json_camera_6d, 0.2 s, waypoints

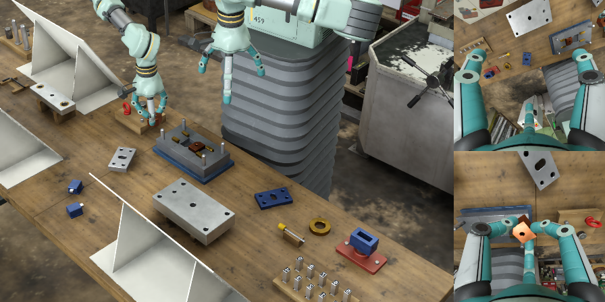R -226 -106 1883, 0 78 63, -22 -61 76, 30, tips 0 -30 146, 10 5 141, -24 14 146. L 8 -171 1503, 0 78 63, -82 -36 44, 142, tips 0 82 147, 71 -41 147, -71 -41 147. Camera 1243, 1 -78 -63
{"right": {"position": [-0.226, -0.106, 1.883], "rotation": [-0.976, 0.135, -0.171, -0.218, -0.613, 0.759], "gripper": 0.030, "thumb": [0.000, -0.030, 0.146], "index": [0.010, 0.005, 0.141], "middle": [-0.024, 0.014, 0.146]}, "left": {"position": [0.008, -0.171, 1.503], "rotation": [-0.572, 0.515, -0.639, -0.820, -0.363, 0.442], "gripper": 0.142, "thumb": [0.000, 0.082, 0.147], "index": [0.071, -0.041, 0.147], "middle": [-0.071, -0.041, 0.147]}}

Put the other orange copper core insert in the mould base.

{"right": {"position": [-0.191, -0.102, 1.881], "rotation": [-1.000, 0.026, -0.015, -0.028, -0.627, 0.779], "gripper": 0.015, "thumb": [0.000, -0.013, 0.140], "index": [0.010, 0.004, 0.141], "middle": [-0.009, -0.005, 0.137]}, "left": {"position": [0.008, -0.171, 1.503], "rotation": [-0.572, 0.514, -0.640, -0.820, -0.364, 0.441], "gripper": 0.142, "thumb": [0.000, 0.082, 0.147], "index": [0.071, -0.041, 0.147], "middle": [-0.071, -0.041, 0.147]}}
